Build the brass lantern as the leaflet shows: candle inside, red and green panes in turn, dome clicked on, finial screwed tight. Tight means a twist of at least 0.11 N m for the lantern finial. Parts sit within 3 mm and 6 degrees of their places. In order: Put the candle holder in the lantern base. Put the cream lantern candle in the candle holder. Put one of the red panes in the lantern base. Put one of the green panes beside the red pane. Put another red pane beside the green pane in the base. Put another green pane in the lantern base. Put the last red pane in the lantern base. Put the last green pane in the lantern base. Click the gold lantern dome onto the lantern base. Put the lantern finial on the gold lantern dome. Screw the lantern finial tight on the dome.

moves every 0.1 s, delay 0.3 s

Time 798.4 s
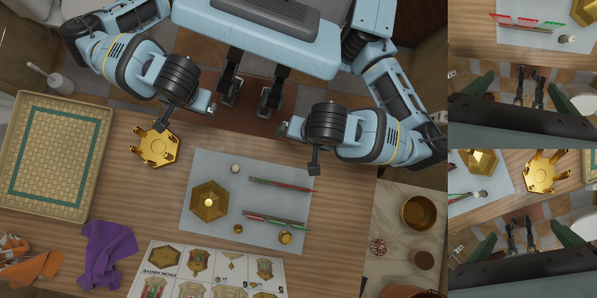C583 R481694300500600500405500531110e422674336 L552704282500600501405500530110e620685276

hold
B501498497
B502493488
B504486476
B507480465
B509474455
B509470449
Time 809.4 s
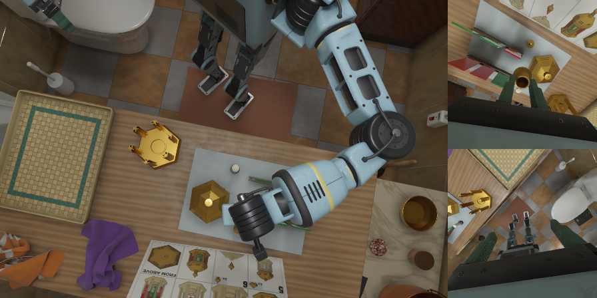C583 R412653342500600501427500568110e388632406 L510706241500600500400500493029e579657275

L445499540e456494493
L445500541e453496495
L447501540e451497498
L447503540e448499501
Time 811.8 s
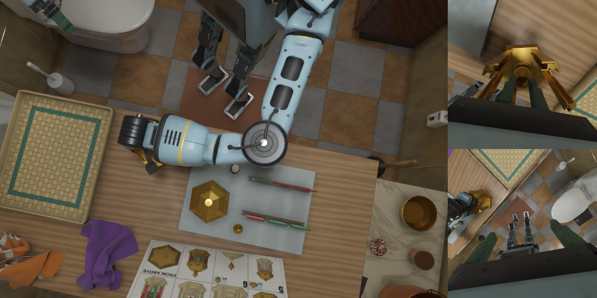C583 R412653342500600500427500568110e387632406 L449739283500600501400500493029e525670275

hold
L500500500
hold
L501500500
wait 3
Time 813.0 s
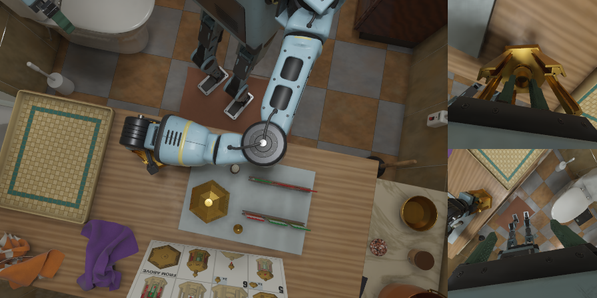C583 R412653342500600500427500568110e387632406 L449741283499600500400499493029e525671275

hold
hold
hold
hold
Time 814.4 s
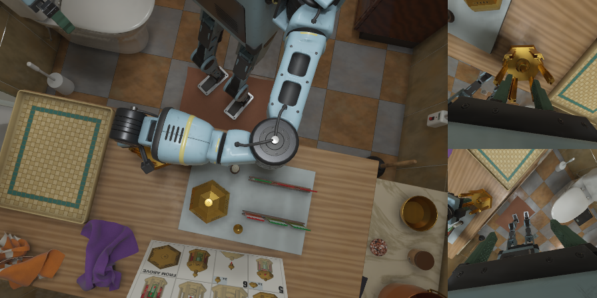C583 R412653342500600500427500568110e388632407 L452715282499600500401499488041e532657273

L560511483501471500500
L560514482500470499500
L558516482500471499500
L558518482501472500500
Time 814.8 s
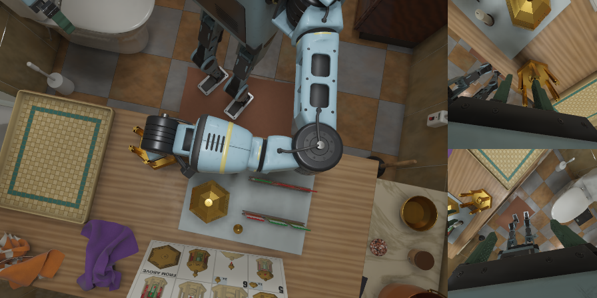C583 R412653341500600500427500568110e388632406 L476713275498600500413499450041e557658271

L552519484501475500500e549505515
L544521487500479499500e538504514
L525520492500488499500e521504508
L510518498500495499500
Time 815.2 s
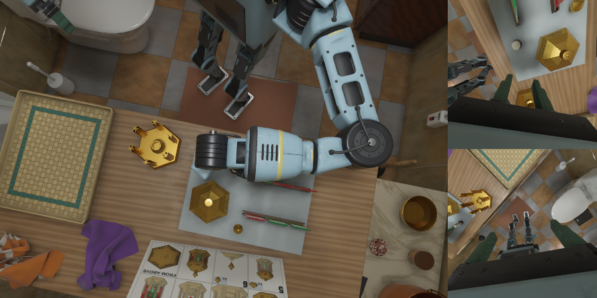C583 R412653342500600500427500568110e388632406 L502720268498600501442499419041e581661276

L501509499
hold
hold
hold
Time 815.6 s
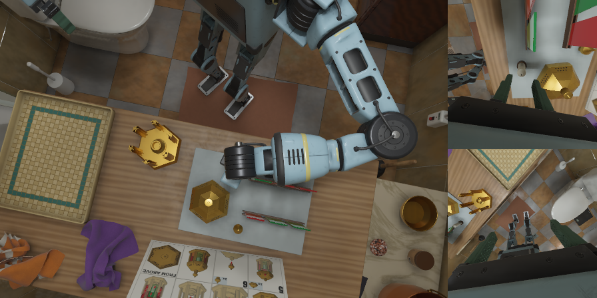C583 R412653342500600500427500568110e387632406 L511728265499600500456500410041e587662278

L500509501
L500518502
L500527502
L500532501500500501500
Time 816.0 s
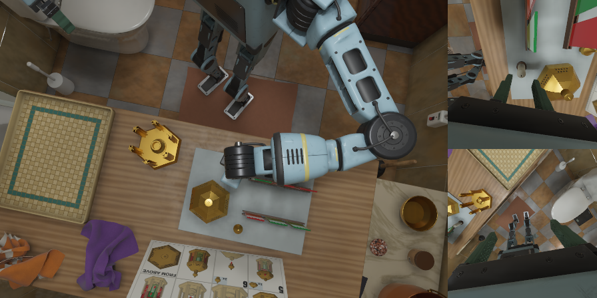C583 R412653342500600500427500568110e387632406 L511729265499600500456500410041e586663278

L501527501
L500517500
L500507500
L500502500
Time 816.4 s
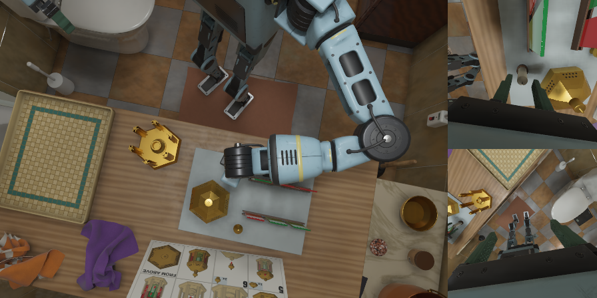C583 R412653342500600501427500568110e387632406 L512741266499600501456500410041e585666278

hold
L500500500500500500477
hold
hold
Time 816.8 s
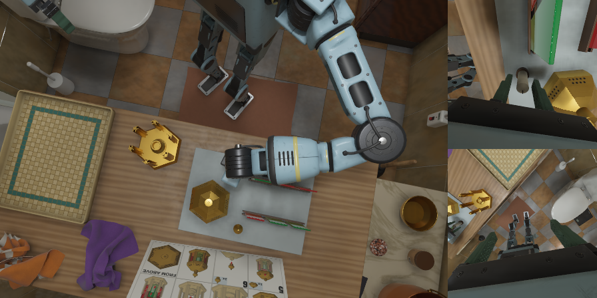C583 R412653342500600500427500568110e387632406 L511744266499600500456500410041e585667277

hold
hold
hold
L500490500500500500496
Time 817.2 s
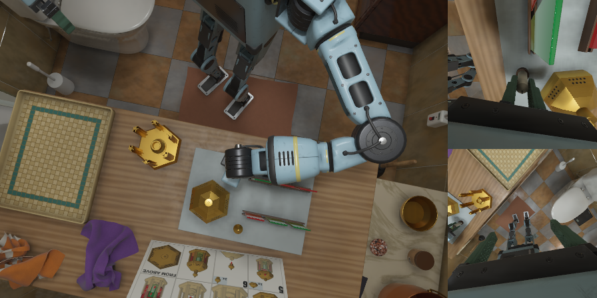C583 R412653342500600500427500568110e387632406 L511744266499600500456500410021e585667277

L499477500
L496462501
L491453503500499499500
L481450506500497499500e486484494
L471454509501496500500e475483490
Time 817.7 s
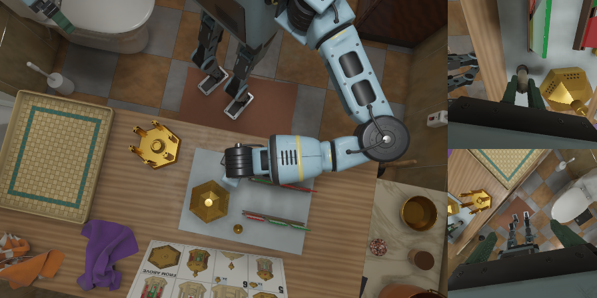C583 R412653342500600500427500568110e387632406 L511734266498600500456499410021e586665278

L458461511500495500500e461485487
L447470514500494500500e448487486
L439476517500493500500
L438484519500492500500
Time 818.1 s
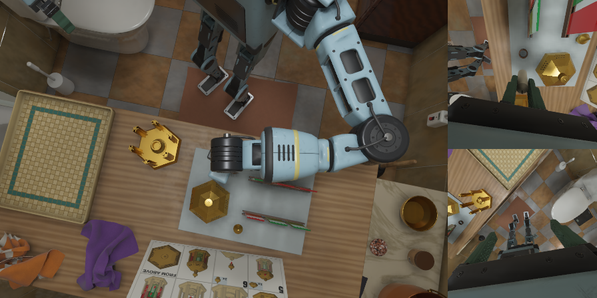C583 R412653342500600501427499568110e387633406 L496713270499600500462500408021e576658274

L436488520500492500500
L437489520500493501500
L440495518500493501500
L448501515500494501500e449496511
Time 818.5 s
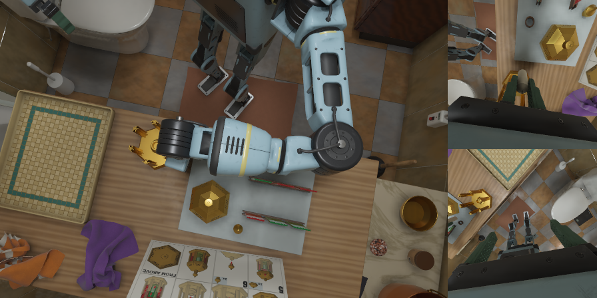C583 R412653342500600501427499568110e387632406 L468706278499600500473500404021e548654270

L468509510500496500500
L486512504
L498510500
hold
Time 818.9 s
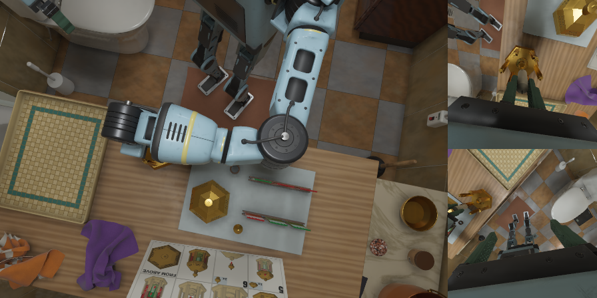C583 R412653342500600500427500568110e387632406 L450706284499600501480500402021e526652274

hold
hold
L500508499
L500516499
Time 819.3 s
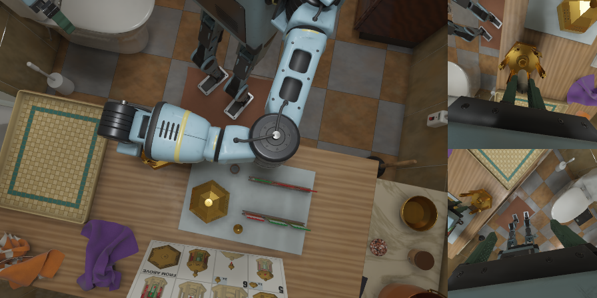C583 R412653342500600500427500568110e387632406 L449709284499600500480500402021e526654274

L500526499
L500532499
L500533499
L500530500
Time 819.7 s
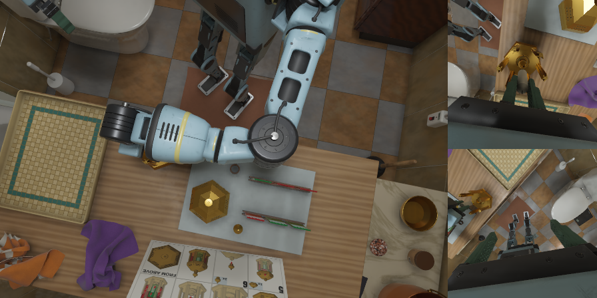C583 R412653342500600500427500568110e387632406 L449717283499600501480500402021e526657274

L500522500
L500514500
L500506500
hold
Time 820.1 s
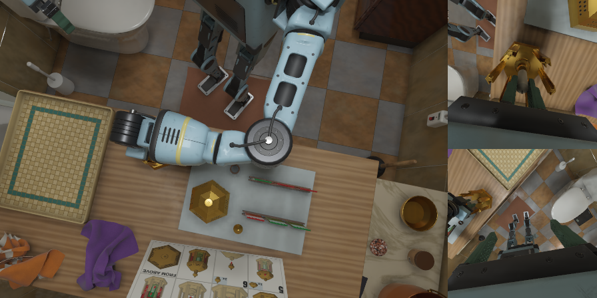C583 R412653342500600500427500568110e387632406 L449728283499600501480500402021e525663274

hold
L501503500
L501506500
L501507500
L500505500
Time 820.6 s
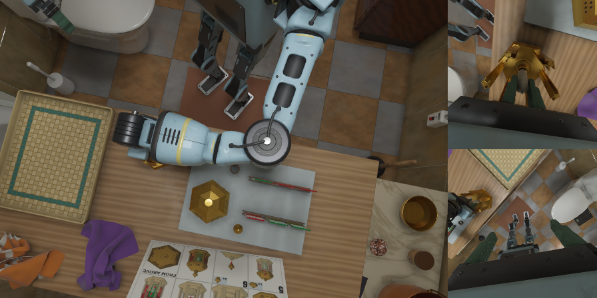C583 R412653342500600500427500568110e387632406 L449730283499600500480500402021e525664274

L500503500
hold
hold
hold
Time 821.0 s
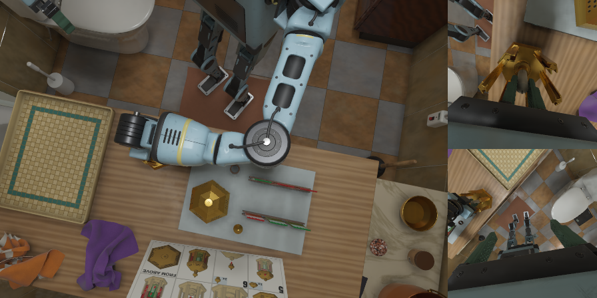C583 R412653342500600500427500568110e387632406 L450732283499600500480500402021e525665274

L500503500
L500507500
L500509500
L500508500500500500514
L500505501500500500513
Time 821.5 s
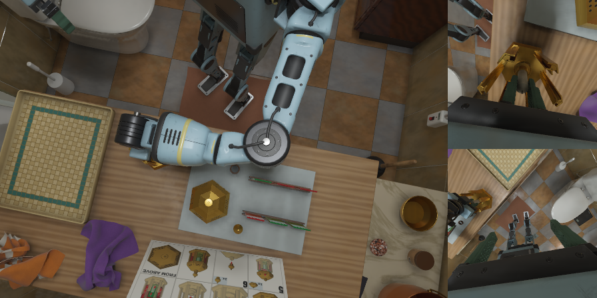C583 R412653342500600500427500568110e387632406 L450733283499600501480500402021e525666274

hold
hold
hold
hold
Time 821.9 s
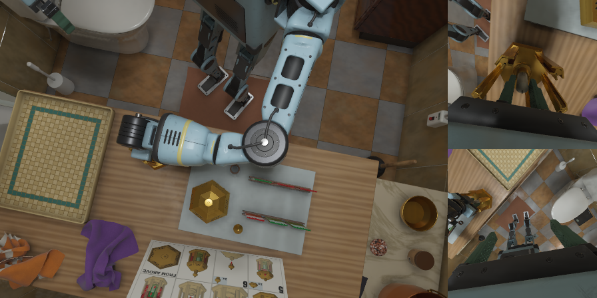C583 R412653342500600500427500568110e387632406 L450736284499600501480500402034e525667274

L499491500
L500480500
L501466499
L505458496
L519465486e522480494
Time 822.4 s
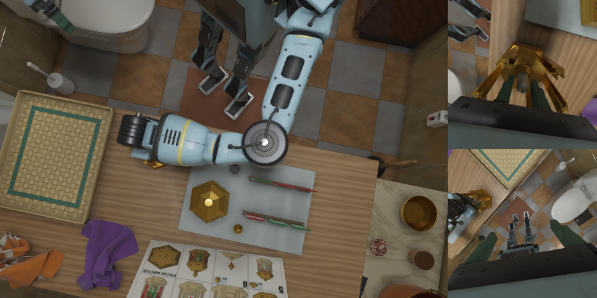C583 R412653342500600501427500568110e387632406 L449733284499600500480500402034e525665274

L535478475500500500492e537486491
L546488467e548493491
L551492463
L552496463
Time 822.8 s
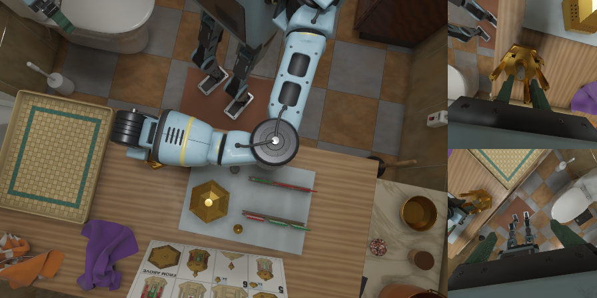C583 R412653342500600500427500568110e387632406 L455719280499600500480500402033e534658272

L551498464
L551499464
L552500462
L552500463
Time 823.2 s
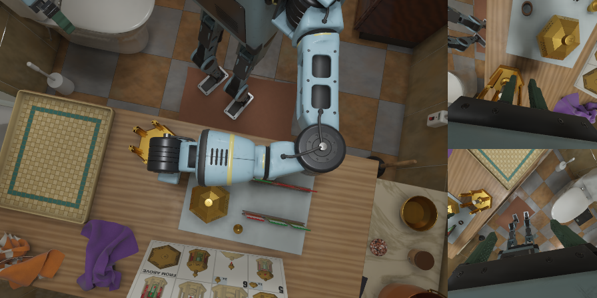C583 R412653342500600500427500568110e387632406 L477716264498600500480500402026e557658270

L553499463e538499509
L551499463e533498510
L550501463
L546506467
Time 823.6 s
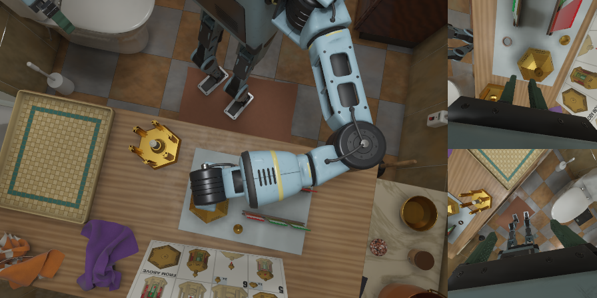C583 R412653342500600500427500568110e387632406 L500715248499600500480500402026e575659274

L539511473
L523513483
L509514492
L502509498
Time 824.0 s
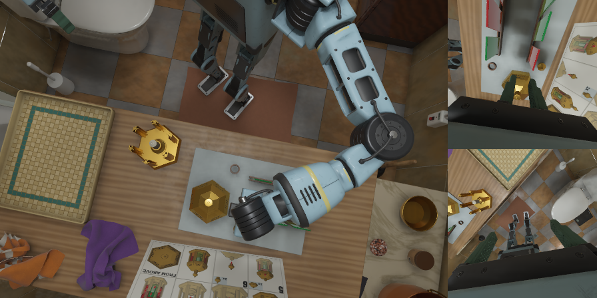C583 R412653342500600500427500568110e387632406 L521717233499600501480500402026e585660277

hold
hold
hold
L499507500499499500500
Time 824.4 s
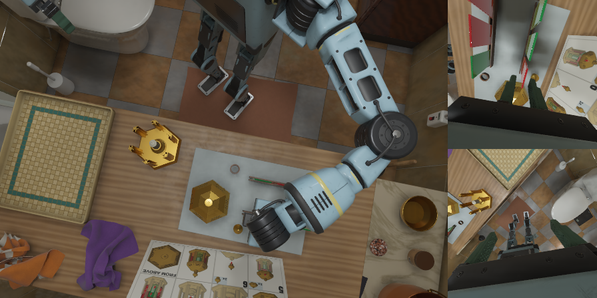C583 R412653342500600500427500568110e387632406 L525721230499600500480500402026e586661278

L499515499
L500523499
L500526499
L500523500
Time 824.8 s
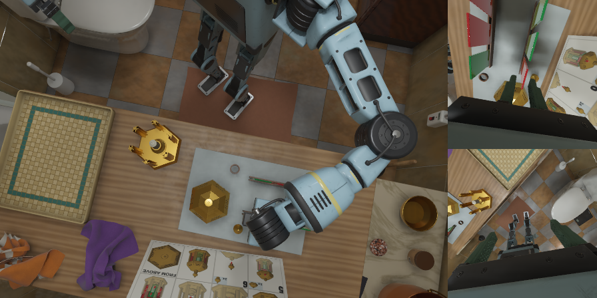C583 R412653342500600500427500568110e387632406 L525724230499600500481499402026e586662278

L500514500
L500507500
hold
hold
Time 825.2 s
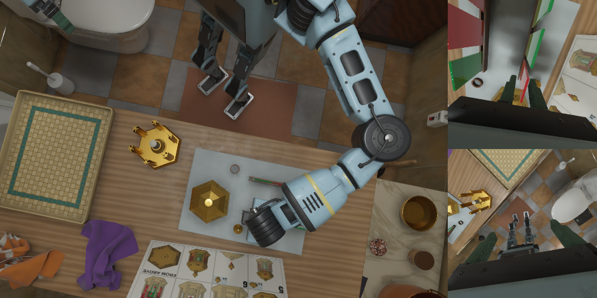C583 R412653342500600501427500568110e387632406 L525734230499600500481499402026e585664277

L500500500500500500474
hold
hold
hold
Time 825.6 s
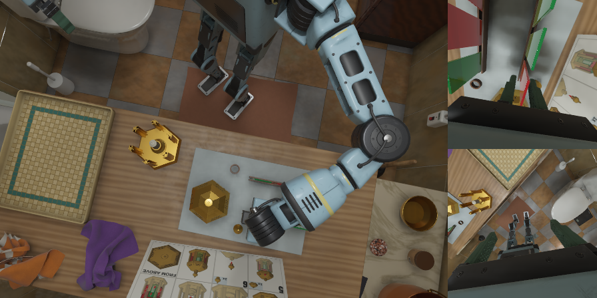C583 R412653342500600500427500568110e387632406 L525734230499600500481499402010e585664277

hold
hold
L500490500
L500478500
L499464501
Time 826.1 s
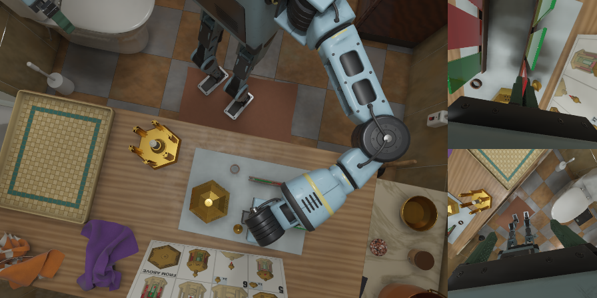C583 R412653342500600500427500568110e387632406 L525734230499600500481499402003e585664277

L496455504500502500500e501486500
L484455511500508500500
L471463518500515499500
L458472526500521499500
